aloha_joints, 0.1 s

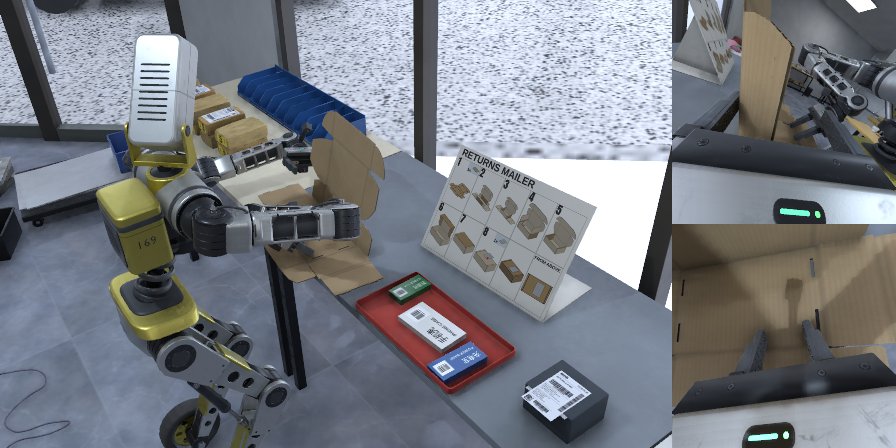R joints 81 19 -114 133 -150 98 -60, 353 -50 818, 66 0 -75, 0 -100 0, 50. L joints 43 28 -29 65 133 -88 -70, 494 103 948, -17 -98 6, -96 18 23, 110. Torso joints 347. Base. Camera -350 -1436 1948, 42 71 -57, 83 -55 -7
[0.753, 0.481, -0.507, 1.132, 2.313, -1.543, -1.220, 1.00, 1.415, 0.340, -1.981, 2.320, -2.624, 1.704, -1.047, 0.46, 0.347, 0.000, 0.000, 0.000]

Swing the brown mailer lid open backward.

[0.753, 0.503, -0.508, 1.176, 2.275, -1.590, -1.296, 1.00, 1.406, 0.344, -1.990, 2.303, -2.623, 1.679, -1.053, 0.45, 0.346, 0.000, 0.000, 0.000]
